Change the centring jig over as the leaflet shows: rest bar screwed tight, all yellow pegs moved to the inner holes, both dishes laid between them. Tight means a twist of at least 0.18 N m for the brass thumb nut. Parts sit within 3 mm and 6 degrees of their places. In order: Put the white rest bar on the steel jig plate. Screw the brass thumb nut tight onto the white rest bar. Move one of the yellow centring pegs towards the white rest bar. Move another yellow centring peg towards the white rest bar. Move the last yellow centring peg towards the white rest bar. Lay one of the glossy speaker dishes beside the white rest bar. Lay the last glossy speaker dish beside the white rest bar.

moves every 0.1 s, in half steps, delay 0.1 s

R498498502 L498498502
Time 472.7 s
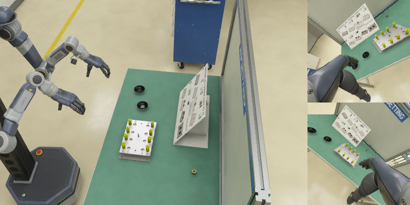C547 R393770495500600501600500495096t515488623i521606624m504606625r487607622l472604602e333755435 L413786575500600500400500505096t515512623i521394624m504394625r487393622l472396602e332787591

hold
Ri501500500r500489501l500498501
Ri502500500m501500500r500458494l502476507
Ri502500500m502500500r502437467l506446496
Rm502500500r503449447l507439468
Rr502476456l505461455
Rl501489465
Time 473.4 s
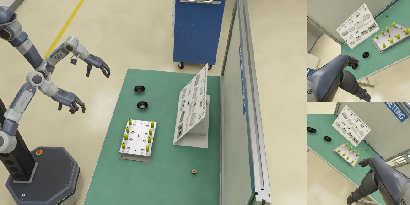C547 R393770495500600501600500495096t515488623i523606624m506606625r490540580l478541587e333755435 L413786575500600500400500505096t515512623i521394624m504394625r487393622l472396602e332787591

Rr500500496l500501484
Rr500500498l500501494
Rr500501496l501500497
Li501500500r500511501l500502501
Rr500500498 Li502500500m501500500r500542494l502524507
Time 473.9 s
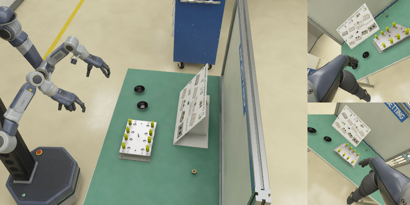C547 R393770495500600501600500495096t515488623i523606624m506606625r490539568l478539561e333755435 L413786575500600500400500505096t515512623i521394624m504394625r487393622l472396602e332787591

Rr500500499 Li502500500m502500500r502563467l506554496
Lr503551448l507561468
Ll505539455
Ll501511465
Ll500499484
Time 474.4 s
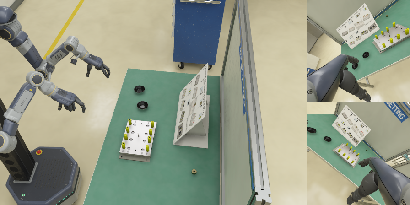C547 R393770495500600501600500495096t515488623i523606624m506606625r490540566l479539560e333755435 L413786575500600500400500505096t515512623i523394624m506394625r490460572l479462570e332787591

Lr500500495l500499494
Ll501500497 B502498502
B506492505
B513484511
B519476516
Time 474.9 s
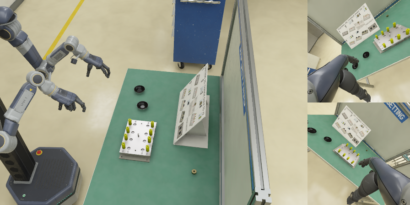C547 R394769495500600500600500496096t515488623i523606624m506606625r490540566l479539560e338755432 L413786575500600500400500504096t515512623i523394624m506394625r490460567l479461560e334787588

B525469521
B531464525
B535459529
B538455531
B541452533
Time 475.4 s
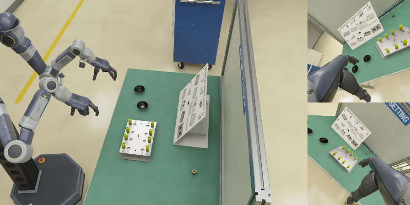C547 R412770487500600501600500504096t515488623i523606624m506606625r490540566l479539560e359755421 L425786568500600500400500495096t515512623i523394624m506394625r490460566l479461560e343787576

B543450535
L498500500 B543449536
B542450535
B540452533
B538455531
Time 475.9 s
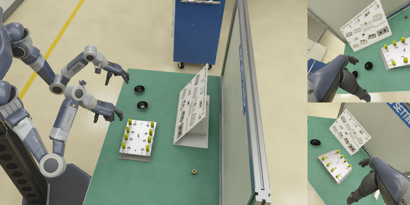C547 R442770477500600501598500518096t515488623i523606624m506606625r490540566l479539560e398755405 L443787559500600500402500482096t515512623i523394624m506394625r490460566l479461560e361787557

B535459529
B530465525
B524471520
B519477516
B513484511
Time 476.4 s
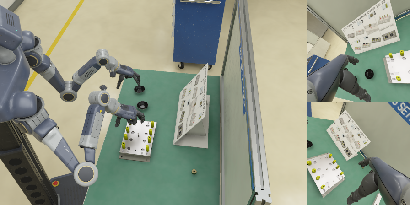C547 R467770472499600501596500528096t515488623i523606624m506606625r490540566l479539560e433755396 L460787554499600500404499471096t515512623i523394624m506394625r490460566l479461560e378787542

B506492505
hold
hold
hold
hold
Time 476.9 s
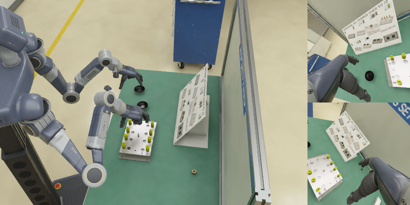C547 R470770472500600500595500530096t515488623i523606624m506606625r490540566l479539560e435755395 L461786554500600500405500470096t515512623i523394624m506394625r490460566l479461560e379787541

hold
hold
hold
hold
hold
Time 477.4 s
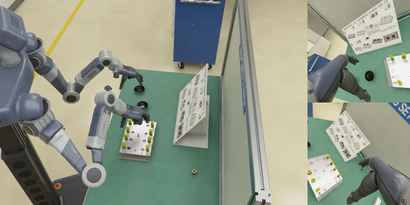C547 R470770472500600501595500530096t515488623i523606624m506606625r490540566l479539560e435755395 L462787553500600500405500470096t515512623i523394624m506394625r490460566l479461560e380787541

hold
R498504500 L498504500
R498518500e502518500 L500518500e502518500
R498534500e502536502 L498534500e504536501
R498544502e500546502 L498544502e500544500
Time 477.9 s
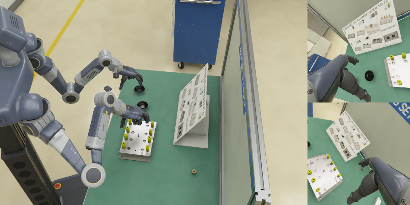C547 R470772472500600501595500530096t515488623i523606624m506606625r490540566l479539560e435757395 L461788553500600500405500470096t515512623i523394624m506394625r490460566l479461560e379789541

R498550502e494548499 L498550502e494542499
R498544500e496542499 L496546499e496540499
R496536499e502538500 L496536499e502538500
R496536499e502538500 L498534500e504538501
R498534502e504536503 L498534500e506538501
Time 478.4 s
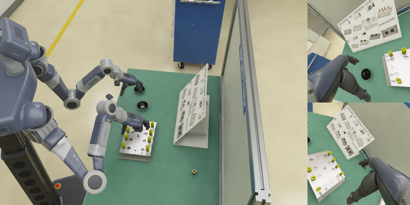C547 R470784472500600500595500530096t515488623i523606624m506606625r490540566l479539560e434769395 L461801553500600500405500470096t515512623i523394624m506394625r490460566l479461560e378801541

R498524502e508528503 L498524502e510532502
L498508502e508516501
hold
hold
hold
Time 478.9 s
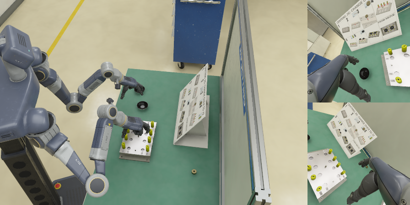C547 R470790472500600501595500530096t515488623i523606624m506606625r490540566l479539560e435775395 L461806554500600500405500470096t515512623i523394624m506394625r490460566l479461560e380807541

hold
R505508483500510500500t500505501i500491501m500494500 L497502518
R510516465500522500500t500512501i500485501m500488500 L495500540500502500500
R511522453500530500500i501486500m500488500 L493500562500506500500
R512526447500534500500t500513500i501489500m500488500 L490500579500510500500
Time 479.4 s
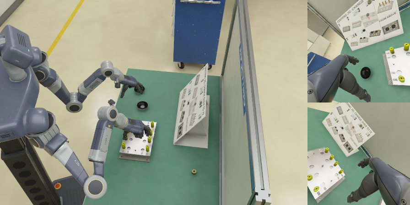C547 R472792468500600501598500522090t515493624i523596626m506600625r490540566l479539560e433777393 L461806558499600500404499471096t515512623i523394624m506394625r490460566l479461560e380807542

R514526446500536500500t500511500i500495500m500489500 L489500594500516500500
R516524446498536500500t500507500i500495500m500495500e478510486 L488500599500520498500
R516524446498536500500t500505500m500495500e480508486 L488502601500522498500
R514524444498536500500t500507500i500496500l500500499e476512487 L488502601500522500500
R515524442500536500500t500501500i500499500e475514491 L490500602500522500500
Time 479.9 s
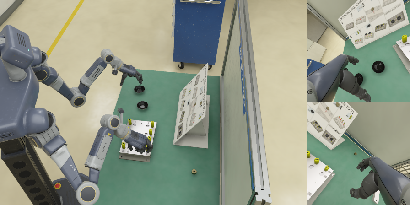C547 R476799453500600501599500488063t515508624i524585625m506587625r490540566l479539560e425781389 L459807583500600500401500486096t515512623i523394624m506394625r490460566l479461560e382804551

R514524444500536500500e479512492 L488500601500520498500
R514524444498536500500t500498500i500501500 L487504591500516498500
R514524444498536500500 L490506579500510500500
R516524444500534500500 L494512558502504500500
R517524442500534500500 L496516534
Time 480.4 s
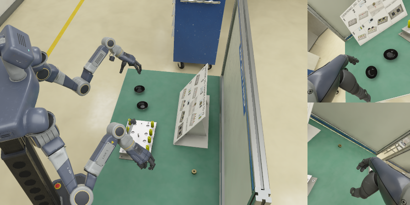C547 R481806437500600501589501455060t515509624i524584625m506584625r490540566l479539559e419785387 L456808609500600499400500503096t515512623i523394624m506394625r490460566l479461560e387796565

R515524442498536500500e492506499 L497510514
R515524442498536500500e494504499 L497502504
R515524442500536500500e496504501
R514524444500536500500e497504504
R516524444498536498500e501504504
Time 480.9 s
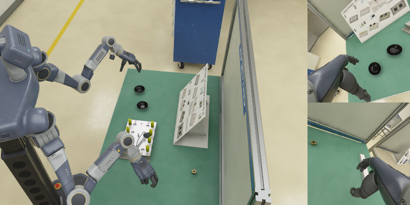C547 R486814420499600501566501425060t515510624i524584625m506584625r490540566l479539559e415787387 L456810614500600500400500503096t515512623i523394624m506394625r490460566l479461560e386795567

R516522444498536498500
R514522444500536500500
R514524444500536500500
R514524444498536500500
R516522444498534500500
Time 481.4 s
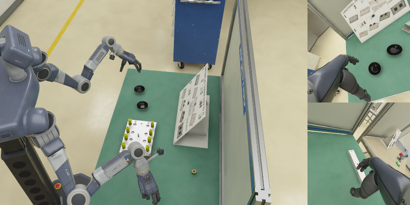C547 R491821404500600501536501407060t515510624i524584625m506584625r490540566l479539559e416789389 L456810614500600500400500503096t515512623i523394624m506394625r490460566l479461560e386795567

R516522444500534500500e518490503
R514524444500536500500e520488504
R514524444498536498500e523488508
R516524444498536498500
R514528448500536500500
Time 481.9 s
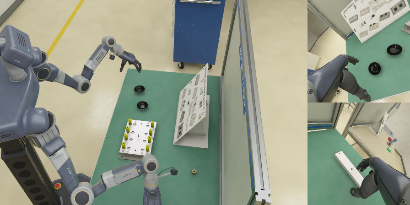C547 R495827390500600500506500400060t515510624i524584625m506584625r490540566l479539559e420786390 L456810614500600500400500503096t515512623i523394624m506394625r490460566l479461560e386795567

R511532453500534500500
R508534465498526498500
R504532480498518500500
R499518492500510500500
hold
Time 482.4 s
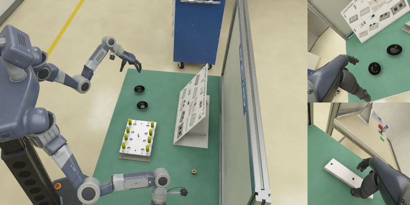C547 R499836379499600500478500402060t515510624i524584625m506584625r490540566l479539559e427784394 L456811614500600500400500503096t515512623i523394624m506394625r490460566l479461560e386795567

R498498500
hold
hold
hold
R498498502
